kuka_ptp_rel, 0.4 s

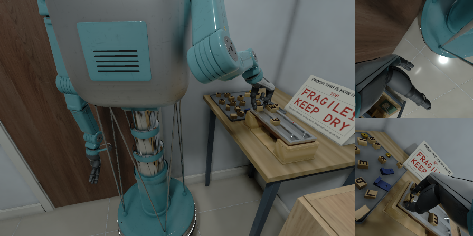R joints -61 -2 38 138 0 -59 60, 56 -480 902, -1 -1 -100, 26 -96 1, 13, tips 15 26 124, 15 64 125, 7 45 63. L joints -10 4 -8 24 -7 -31 28, -74 278 542, -82 -3 -57, -54 -29 79, 96, tips 15 12 123, 21 -106 124, 4 -106 125. Torso joints 418. Base. Camera -648 -204 1268, 85 8 -52, 8 -100 -3

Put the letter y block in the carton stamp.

R: GRIP(13.5)
R: SET_thumb({thumb_x -1.3, thumb_y -14.1, thumb_z 3.1})
R: SET_index({index_x -2.1, index_y 14.5, index_z 4.2})
